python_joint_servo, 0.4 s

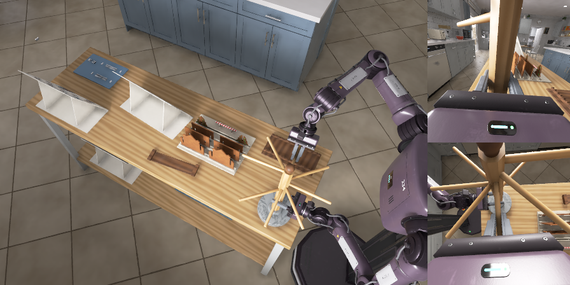R joints 110 55 -100 115 -63 20 80, 468 -107 1224, 10 46 -88, 98 -21 0, 11. L joints 6 17 -69 88 55 -1 20, 501 -12 1015, 98 -22 0, -22 -98 0, 38. Torso joints 901. Base. Camera 599 615 2375, 16 -52 -84, -96 -26 -2
right.servo_j([1.921, 0.952, -1.739, 2.004, -1.104, 0.353, 1.392])
right.gripper.move(0.011)
left.servo_j([0.108, 0.299, -1.204, 1.535, 0.963, -0.015, 0.346])
left.gripper.move(0.038)
torso.move(0.901)
base.move(0.000, 0.000, 0.000)

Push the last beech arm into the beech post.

right.servo_j([1.934, 0.903, -1.759, 1.991, -1.075, 0.346, 1.431])
right.gripper.move(0.000)
left.servo_j([0.108, 0.302, -1.207, 1.539, 0.966, -0.017, 0.333])
left.gripper.move(0.000)
